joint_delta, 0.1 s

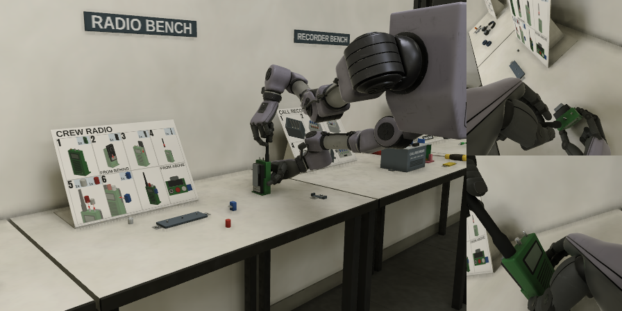R joints 49 -15 34 54 -47 -6, 678 105 844, -14 85 -50, 99 17 1, 54, tips 15 13 124, 24 82 125, 5 81 125, -12 43 55, -28 40 51. L joints 66 -21 39 -26 -112 107, 658 104 993, 3 -33 -94, 11 -94 33, 12, tips 15 -33 125, 22 -60 126, 5 -60 126, -11 -40 66, -27 -38 59. Torso joints 421. Base. Camera -640 875 1229, 88 -43 -19, -44 -90 -1

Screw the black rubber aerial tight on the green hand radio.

R498500502499500501485t503534492i502484498m498482495r500500500l500500500 L496502510502499481488t500494499i499507500m500506500r500500499l500500500 B500500500
